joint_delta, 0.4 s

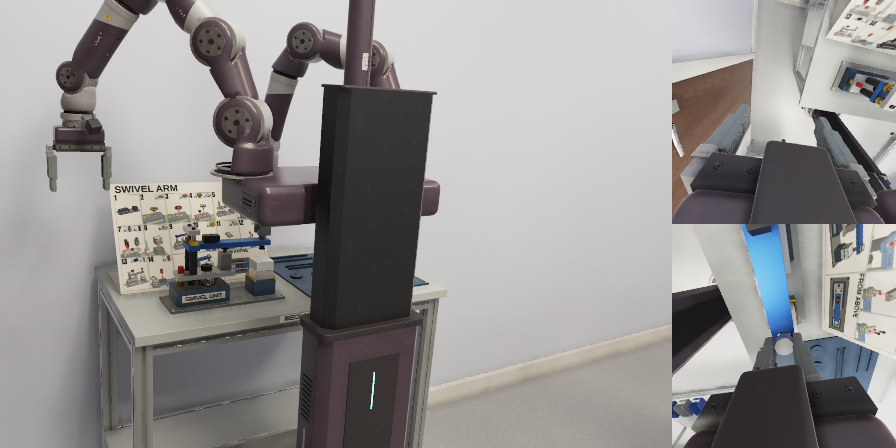R joints -43 23 43 99 -1 15 -46, 299 30 176, 0 -1 -100, 100 0 0, 27. L joints 54 20 11 114 -1 35 -53, 268 475 312, 0 1 -100, 0 -100 -1, 94. Torso joints 856. Base. Camera -1060 650 551, 83 -52 -23, -51 -86 7

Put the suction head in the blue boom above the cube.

R498505500496500499502496 B500500500
